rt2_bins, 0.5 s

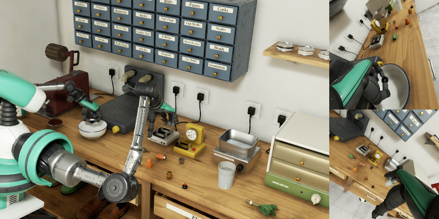R 367 -469 330, 0 0 -100, 100 0 0, 96, tips 15 -12 123, 21 106 124, 4 106 125, -13 107 122, -28 104 102. L 600 92 81, 0 0 -100, -56 83 0, 7, tips 17 -30 107, 18 -61 108, 6 -45 65, -10 -42 57, -22 -42 52. Camera -702 -1159 1018, 76 48 -43, 54 -84 3

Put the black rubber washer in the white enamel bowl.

0 128 128 128 128 128 128 0 128 128 128 128 128 128 128 128 128 128 128 128 128 128 128 129 136 102 127 128 131 255 128 128 128 128 128 128 128 128 128 128 128 128 128 128 128
